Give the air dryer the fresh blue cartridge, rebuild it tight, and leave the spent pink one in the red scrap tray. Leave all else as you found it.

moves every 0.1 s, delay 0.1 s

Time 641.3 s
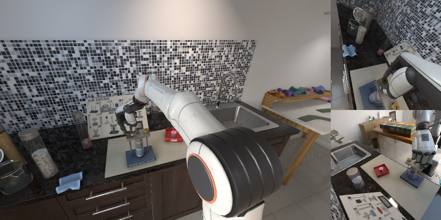C528 R451606393501600498421502561010t521544676i522589678m509562598r486557587l471557578e524541282

R501499499501528500500t503515496m500500496r500501496l500501497
R501499499501527499500m500500496r500501496l500501497
R502499499501527499500m500500496r500501496l500501497
R502499499501528499500m500501496
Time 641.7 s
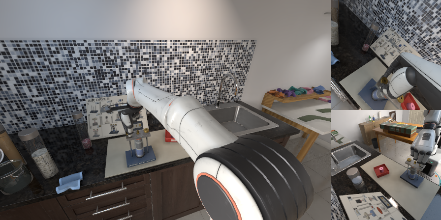C528 R451606394500600498449502586010t521544676i522589678m509562594r486558583l470558575e524541277

R502499499500529498500r499502498l499501498
R501499499500532498500
R501499499500535499500m500501499r499502499
R502499499500536499500
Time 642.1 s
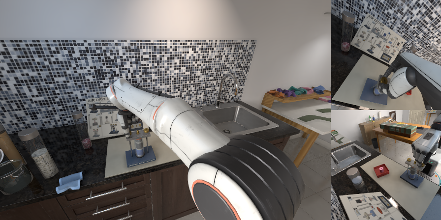C528 R452606394500600498493502600010t522544676i522589678m509563590r486560580l469559572e522541278

R501499499500536498500
R501499499500536498500
R501499499499535498500
R501499499499532499500
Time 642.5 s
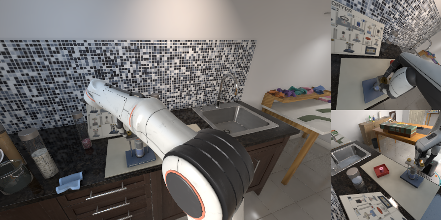C528 R452606394499600499552501585011t522544676i522589678m509564589r485560580l468559572e509545288

R501500499499526499500
R502499499499517499500
R502499499499510499500
Rt501514497i502485496r500501499
